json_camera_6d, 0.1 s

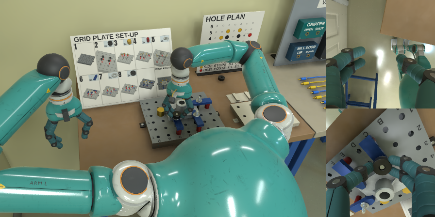R 53 18 1047, -2 76 65, -94 -24 24, 24, tips 0 -20 145, 12 21 146, -12 21 146. L -264 85 810, -4 76 65, 92 -24 32, 54, tips 0 36 145, 12 -34 146, -12 -35 146. Base. Camera 787, 3 -76 -65
{"right": {"position": [0.053, 0.018, 1.047], "rotation": [-0.336, 0.610, -0.717, -0.942, -0.236, 0.240], "gripper": 0.024, "thumb": [0.000, -0.020, 0.145], "index": [0.012, 0.021, 0.146], "middle": [-0.012, 0.021, 0.146]}, "left": {"position": [-0.264, 0.085, 0.810], "rotation": [-0.400, -0.609, 0.685, 0.916, -0.237, 0.325], "gripper": 0.054, "thumb": [0.000, 0.036, 0.145], "index": [0.012, -0.034, 0.146], "middle": [-0.012, -0.035, 0.146]}, "base": [0.000, 0.000, 0.000]}

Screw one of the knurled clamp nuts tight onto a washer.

{"right": {"position": [0.052, 0.018, 1.047], "rotation": [-0.721, 0.439, -0.536, -0.693, -0.481, 0.538], "gripper": 0.009, "thumb": [0.000, 0.000, 0.136], "index": [0.012, 0.005, 0.141], "middle": [-0.012, 0.005, 0.141]}, "left": {"position": [-0.264, 0.085, 0.810], "rotation": [-0.400, -0.609, 0.685, 0.916, -0.236, 0.325], "gripper": 0.054, "thumb": [0.000, 0.037, 0.145], "index": [0.012, -0.034, 0.146], "middle": [-0.012, -0.036, 0.146]}, "base": [0.000, 0.000, 0.000]}
